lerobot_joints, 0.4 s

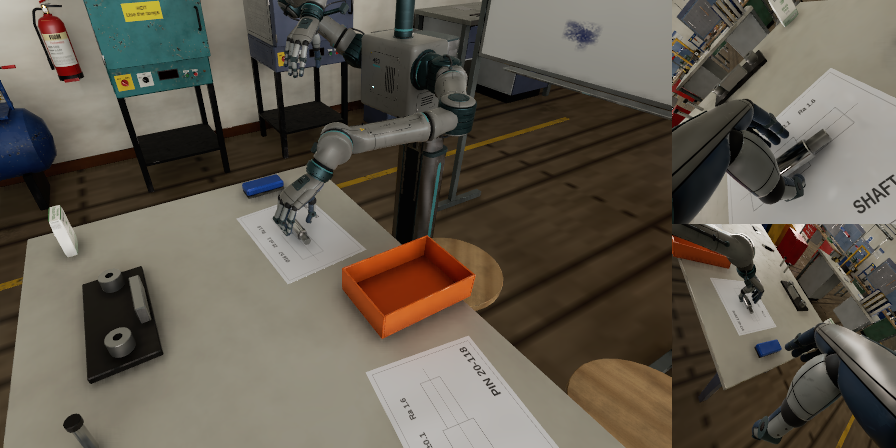R joints 135 41 85 114 78 88 -155, 432 0 1169, 0 0 -100, 90 45 0, 93, tips 15 -10 122, 21 103 119, 4 105 123, -13 105 119, -28 101 98. L joints 85 53 94 69 -82 -61 25, 703 321 913, 1 -1 -100, -99 16 -1, 52, tips 15 -14 122, 21 -81 123, 4 -81 123, -12 -82 120, -27 -83 106. Torso joints 773. Camera 1102 1032 1492, -48 -65 -59, -80 60 -2
{"right_j1.pos": 135.4, "right_j2.pos": 40.7, "right_j3.pos": 84.9, "right_j4.pos": 114.4, "right_j5.pos": 77.8, "right_j6.pos": 87.7, "right_j7.pos": -154.9, "right_grip.pos": 100, "right_thumb_x.pos": 14.8, "right_thumb_y.pos": -9.7, "right_thumb_z.pos": 122.0, "right_index_x.pos": 21.3, "right_index_y.pos": 103.4, "right_index_z.pos": 119.1, "right_middle_x.pos": 3.9, "right_middle_y.pos": 105.1, "right_middle_z.pos": 122.9, "right_ring_x.pos": -12.6, "right_ring_y.pos": 105.4, "right_ring_z.pos": 119.5, "right_little_x.pos": -28.4, "right_little_y.pos": 101.5, "right_little_z.pos": 98.4, "left_j1.pos": 84.9, "left_j2.pos": 52.6, "left_j3.pos": 94.2, "left_j4.pos": 68.7, "left_j5.pos": -81.6, "left_j6.pos": -60.7, "left_j7.pos": 25.4, "left_grip.pos": 56, "left_thumb_x.pos": 14.8, "left_thumb_y.pos": -14.1, "left_thumb_z.pos": 121.7, "left_index_x.pos": 21.2, "left_index_y.pos": -81.1, "left_index_z.pos": 123.1, "left_middle_x.pos": 4.1, "left_middle_y.pos": -81.0, "left_middle_z.pos": 122.8, "left_ring_x.pos": -12.4, "left_ring_y.pos": -81.9, "left_ring_z.pos": 119.8, "left_little_x.pos": -27.3, "left_little_y.pos": -82.8, "left_little_z.pos": 105.8, "t1.pos": 772.9}

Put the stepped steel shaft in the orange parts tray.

{"right_j1.pos": 135.4, "right_j2.pos": 40.7, "right_j3.pos": 84.9, "right_j4.pos": 114.4, "right_j5.pos": 77.8, "right_j6.pos": 87.7, "right_j7.pos": -154.9, "right_grip.pos": 100, "right_thumb_x.pos": 14.8, "right_thumb_y.pos": -9.7, "right_thumb_z.pos": 122.0, "right_index_x.pos": 21.3, "right_index_y.pos": 103.4, "right_index_z.pos": 119.1, "right_middle_x.pos": 3.9, "right_middle_y.pos": 105.1, "right_middle_z.pos": 122.9, "right_ring_x.pos": -12.6, "right_ring_y.pos": 105.3, "right_ring_z.pos": 119.5, "right_little_x.pos": -28.4, "right_little_y.pos": 101.5, "right_little_z.pos": 98.4, "left_j1.pos": 84.1, "left_j2.pos": 52.4, "left_j3.pos": 93.6, "left_j4.pos": 68.6, "left_j5.pos": -82.2, "left_j6.pos": -59.1, "left_j7.pos": 25.0, "left_grip.pos": 56, "left_thumb_x.pos": 14.6, "left_thumb_y.pos": -14.5, "left_thumb_z.pos": 121.7, "left_index_x.pos": 21.2, "left_index_y.pos": -81.2, "left_index_z.pos": 123.1, "left_middle_x.pos": 4.1, "left_middle_y.pos": -81.4, "left_middle_z.pos": 122.6, "left_ring_x.pos": -12.5, "left_ring_y.pos": -81.8, "left_ring_z.pos": 119.8, "left_little_x.pos": -27.4, "left_little_y.pos": -83.3, "left_little_z.pos": 105.6, "t1.pos": 772.9}
